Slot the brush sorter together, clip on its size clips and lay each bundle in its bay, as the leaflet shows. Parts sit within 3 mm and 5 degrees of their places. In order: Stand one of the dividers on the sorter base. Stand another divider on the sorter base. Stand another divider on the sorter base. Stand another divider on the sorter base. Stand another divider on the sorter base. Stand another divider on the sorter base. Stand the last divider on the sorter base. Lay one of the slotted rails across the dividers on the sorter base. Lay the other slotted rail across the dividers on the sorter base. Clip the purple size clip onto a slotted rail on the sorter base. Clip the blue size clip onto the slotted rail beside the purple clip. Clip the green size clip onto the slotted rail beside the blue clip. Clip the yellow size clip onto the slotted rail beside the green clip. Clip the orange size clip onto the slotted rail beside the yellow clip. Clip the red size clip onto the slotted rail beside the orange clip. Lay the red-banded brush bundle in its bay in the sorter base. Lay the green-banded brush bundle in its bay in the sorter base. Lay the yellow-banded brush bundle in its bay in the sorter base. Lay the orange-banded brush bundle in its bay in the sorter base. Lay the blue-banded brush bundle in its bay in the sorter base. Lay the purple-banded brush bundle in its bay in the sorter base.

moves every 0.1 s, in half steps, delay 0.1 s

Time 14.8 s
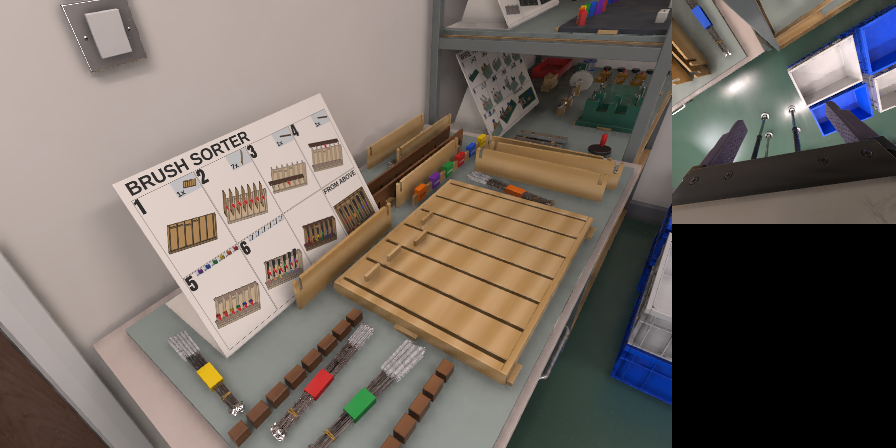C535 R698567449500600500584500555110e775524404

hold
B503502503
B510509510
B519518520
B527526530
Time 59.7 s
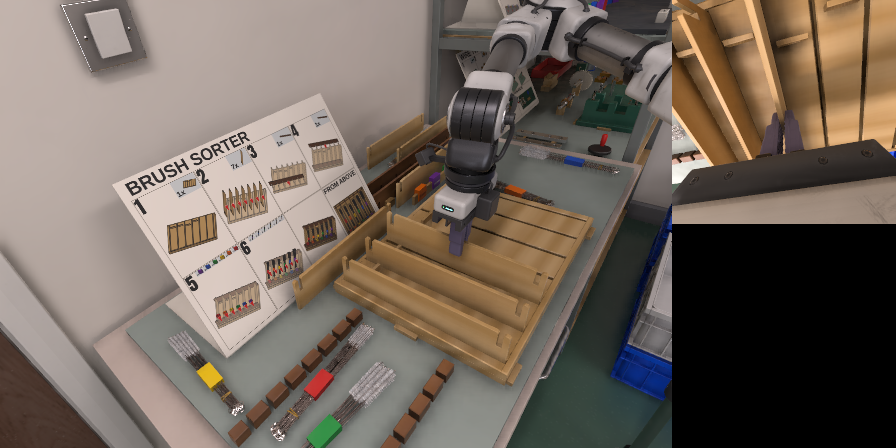C535 R541607377497600502566500575005e594535449

R503504497497500497500
R503506497
R503508497497500497500
R502510499
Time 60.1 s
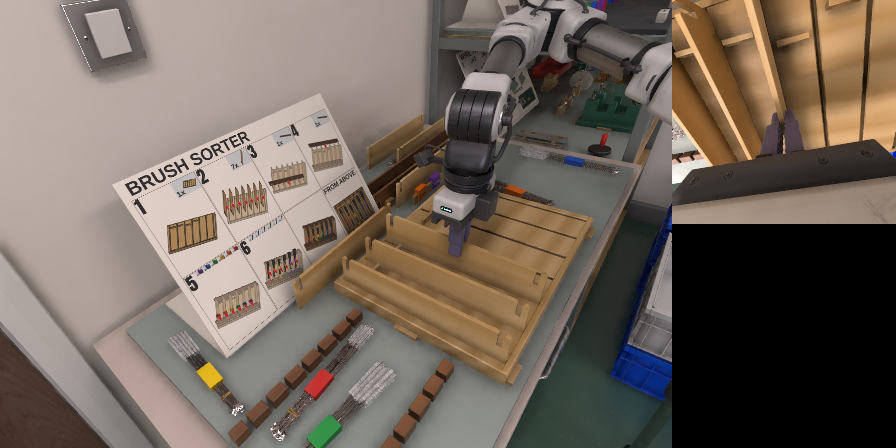C535 R541607377498600501566500575005e594536449

R502510499
R502510499
R503508500
R503508500
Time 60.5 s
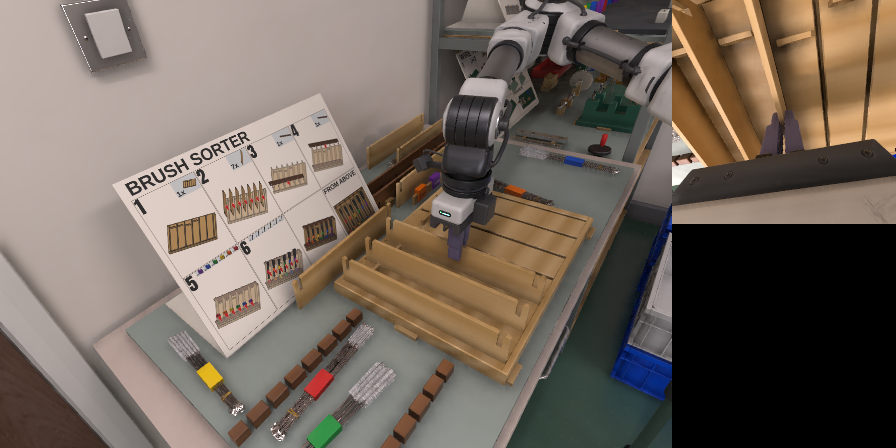C535 R541609377499600501566500575005e594537449

R503506500
R502506499
hold
hold
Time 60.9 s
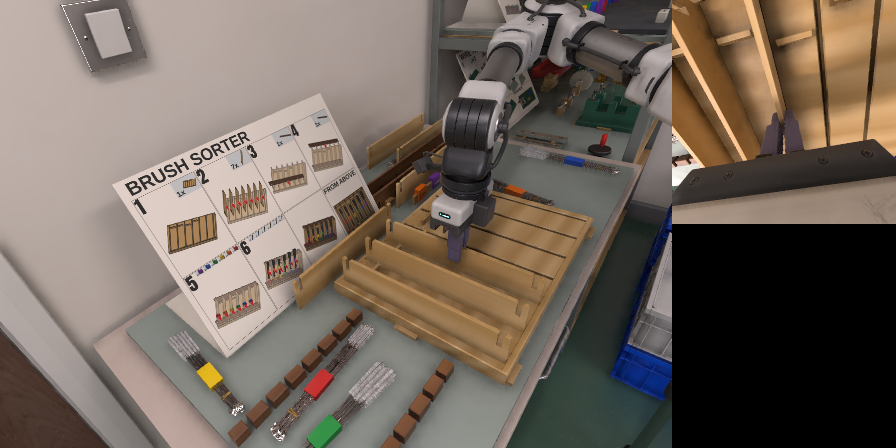C535 R541610377499600501566500575005e594538449

R503504500500500500515
hold
hold
hold
R500502500
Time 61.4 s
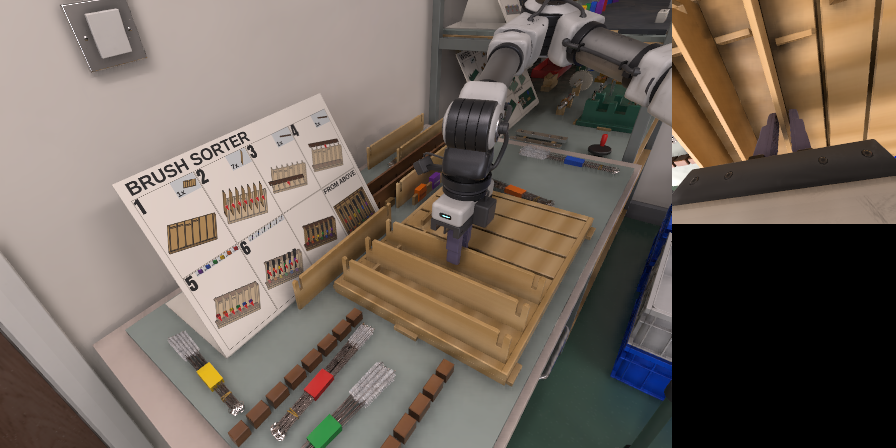C535 R541610377499600500566500575020e594538449

hold
hold
hold
R500480500
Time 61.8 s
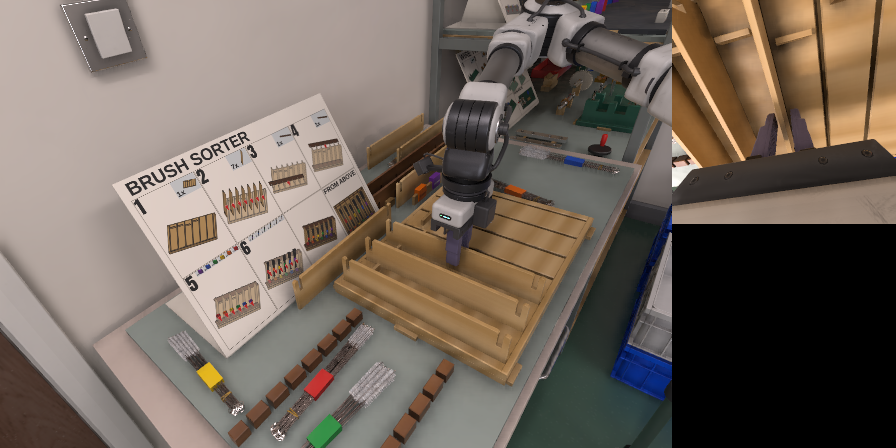C535 R541611377499600501566500575020e594538449

R500460500
R498442501
R494436502500504500500
R484444506500516500500
